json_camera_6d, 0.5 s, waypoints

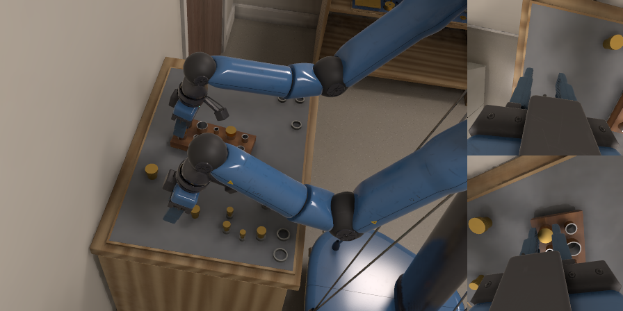R -135 -72 1334, -26 55 79, 31 -73 61, 25. L -132 116 1130, -37 54 75, 16 -76 63, 40. Base. Camera 1070, 4 -63 -78
{"right": {"position": [-0.135, -0.072, 1.334], "rotation": [-0.913, -0.408, -0.018, 0.313, -0.727, 0.611], "gripper": 0.025}, "left": {"position": [-0.132, 0.116, 1.130], "rotation": [-0.913, -0.356, -0.198, 0.161, -0.762, 0.627], "gripper": 0.040}, "base": [0.000, 0.000, 0.000]}

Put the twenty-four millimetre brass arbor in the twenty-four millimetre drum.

{"right": {"position": [-0.135, -0.069, 1.337], "rotation": [-0.917, -0.400, -0.008, 0.312, -0.727, 0.611], "gripper": 0.039}, "left": {"position": [-0.132, 0.116, 1.130], "rotation": [-0.913, -0.356, -0.198, 0.161, -0.762, 0.627], "gripper": 0.040}, "base": [0.000, 0.000, 0.000]}
